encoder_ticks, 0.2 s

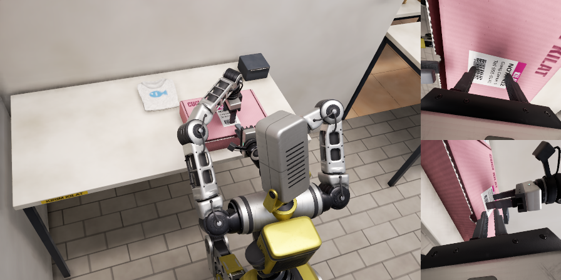R joints 134 8 -102 128 -123 94 31, 406 18 109, 95 4 -31, 31 1 95, 14. L joints 124 7 -110 60 -51 90 -38, 508 20 86, 3 -9 -100, 100 6 2, 64. Torso joints 142. Base. Camera -459 495 1196, 59 -25 -77, -28 -95 9
3572,2136,884,3507,651,3113,2402,14,3458,2128,796,2727,1463,3077,1611,64,142,0,0,2048

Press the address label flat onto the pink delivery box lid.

3572,2136,884,3506,651,3112,2401,14,3456,2131,794,2735,1461,3070,1614,76,142,0,0,2048
